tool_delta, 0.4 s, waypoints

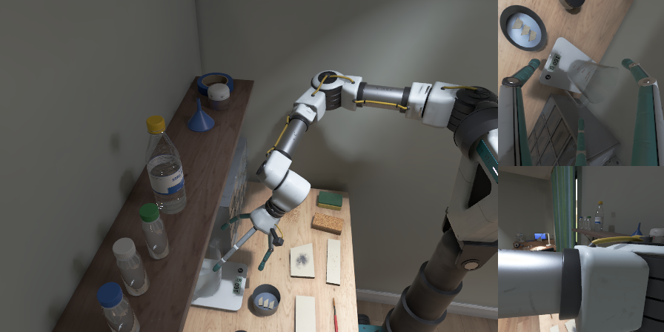R -44 911 633, -55 83 -12, -83 -53 15, 175, tips 0 -97 199, 84 48 200, -83 49 199. Base. Camera 1089, 0 66 75, 100 0 0

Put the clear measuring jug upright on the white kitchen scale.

R489466462501500500500i500500500m500499500 B500500500
